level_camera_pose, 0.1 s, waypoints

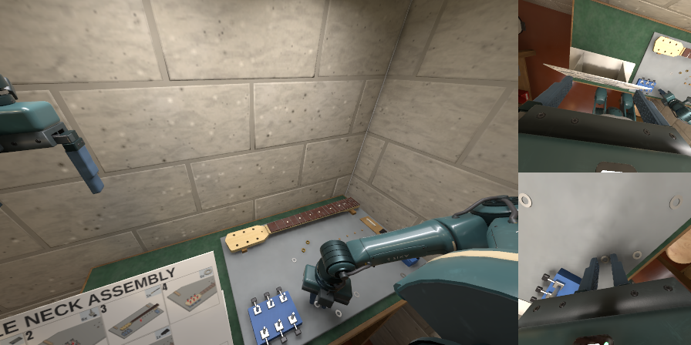R 169 574 224, -2 100 0, 95 2 -32, 22. L -314 160 198, 0 100 0, 93 0 37, 110. Base. Head -22 32. Camera 608, 0 53 85, 100 0 0
R542644306498600500595502468022 L421540300500600500593500537110 B500500500 E500500

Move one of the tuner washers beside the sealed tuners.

R542644306498600499595501469022
